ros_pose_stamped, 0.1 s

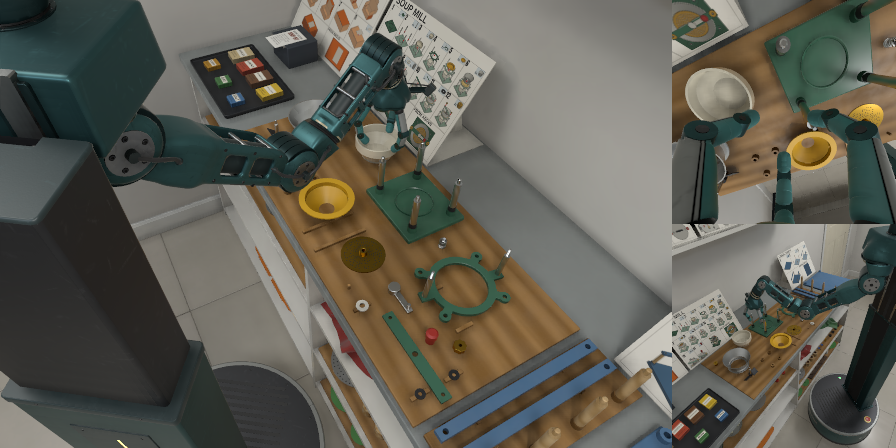R 533 -333 158, -5 0 -100, -96 29 5, 64, tips 0 -41 153, 35 20 153, -35 20 153. Base. Camera -348 -338 864, 65 8 -76, 13 -99 0
pose: {position: {x: 0.5329, y: -0.3327, z: 0.1578}, orientation: {x: 0.595, y: -0.804, z: -0.016, w: 0.018}}
gripper: {position: 0.0644}
thumb: {thumb_x: 0.0000, thumb_y: -0.0413, thumb_z: 0.1526}
index: {index_x: 0.0348, index_y: 0.0201, index_z: 0.1530}
middle: {middle_x: -0.0347, middle_y: 0.0200, middle_z: 0.1529}
base: {forward: 0.0000, left: 0.0000, turn_left: 0.000}

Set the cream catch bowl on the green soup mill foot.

pose: {position: {x: 0.5855, y: -0.3238, z: 0.1606}, orientation: {x: 0.598, y: -0.801, z: -0.006, w: 0.009}}
gripper: {position: 0.0968}
thumb: {thumb_x: 0.0000, thumb_y: -0.0583, thumb_z: 0.1526}
index: {index_x: 0.0508, index_y: 0.0291, index_z: 0.1530}
middle: {middle_x: -0.0507, middle_y: 0.0290, middle_z: 0.1529}
